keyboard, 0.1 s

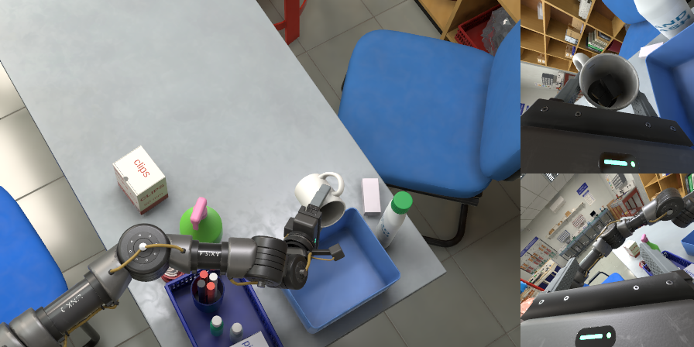R -57 1513 207, -27 7 96, 88 43 21, 110. L 218 1738 654, 43 35 83, 2 92 -40, 78. Camera 1963, 4 92 38, 100 -5 0

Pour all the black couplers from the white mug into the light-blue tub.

L> d3 f1 s4 i3 e2 j3 x10
